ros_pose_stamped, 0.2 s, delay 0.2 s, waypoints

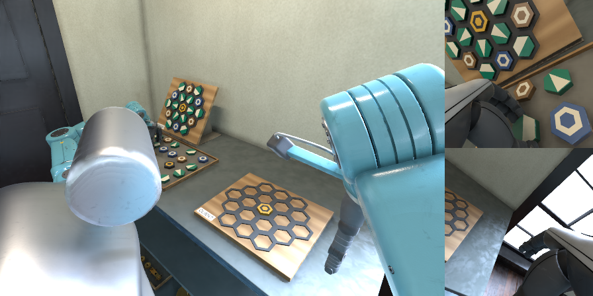R 482 -297 296, 0 0 -100, 100 0 0, 96, tips 15 -12 123, 21 106 124, 4 106 125. L 525 664 25, 0 0 -100, -75 -66 0, 39, tips 15 -20 124, 21 -74 125, 4 -74 125. Base. Camera 199 -374 550, 51 73 -46, 83 -56 3
right_pose: {position: {x: 0.4816, y: -0.2972, z: 0.2956}, orientation: {x: 0.707, y: 0.707, z: 0.000, w: 0.000}}
right_gripper: {position: 0.0960}
right_thumb: {thumb_x: 0.0151, thumb_y: -0.0119, thumb_z: 0.1231}
right_index: {index_x: 0.0212, index_y: 0.1056, index_z: 0.1243}
right_middle: {middle_x: 0.0041, middle_y: 0.1062, middle_z: 0.1253}
left_pose: {position: {x: 0.5248, y: 0.6642, z: 0.0253}, orientation: {x: -0.910, y: 0.414, z: 0.003, w: 0.001}}
left_gripper: {position: 0.0394}
left_thumb: {thumb_x: 0.0153, thumb_y: -0.0195, thumb_z: 0.1242}
left_index: {index_x: 0.0206, index_y: -0.0738, index_z: 0.1254}
left_middle: {middle_x: 0.0039, middle_y: -0.0740, middle_z: 0.1249}
base: {forward: 0.0000, left: 0.0000, turn_left: 0.000}

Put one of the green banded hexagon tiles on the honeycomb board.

left_pose: {position: {x: 0.5261, y: 0.6617, z: 0.0492}, orientation: {x: -0.908, y: 0.419, z: 0.000, w: -0.002}}
left_gripper: {position: 0.0246}
left_thumb: {thumb_x: 0.0154, thumb_y: -0.0327, thumb_z: 0.1221}
left_index: {index_x: 0.0204, index_y: -0.0665, index_z: 0.1242}
left_middle: {middle_x: 0.0041, middle_y: -0.0691, middle_z: 0.1239}
base: {forward: -0.0003, left: 0.0004, turn_left: 0.000}
